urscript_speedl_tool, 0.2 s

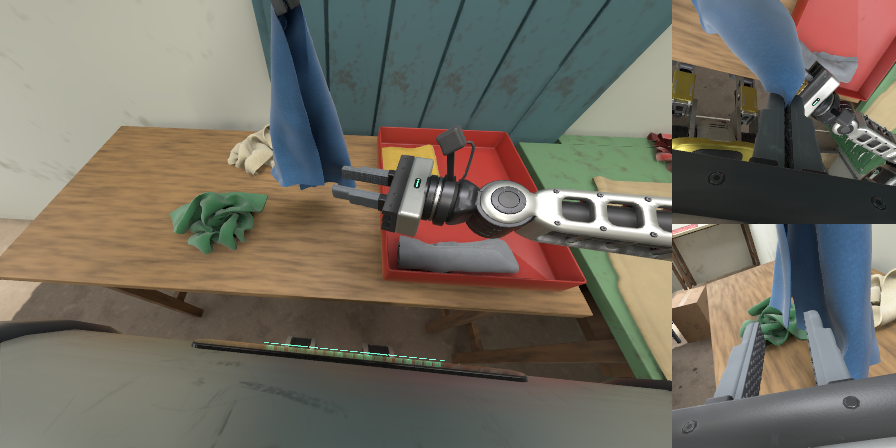R 15 264 243, -92 14 37, 37 -1 93, 32. L -49 61 290, 34 94 -3, 93 -34 12, 3. Base. Head 5 58. Camera 1270, 0 85 53, 100 0 0

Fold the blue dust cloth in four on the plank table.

speedl(in_tool([0.001, 0.000, 0.085, 0.00, 0.03, 0.00]), a=5) # right
rq_move(180) # right
speedl(in_tool([0.000, 0.000, 0.000, 0.00, 0.00, 0.00]), a=5) # left
rq_move(255) # left
set_base([0.000, 0.000, 0.00])
set_head([0.00, 0.00])
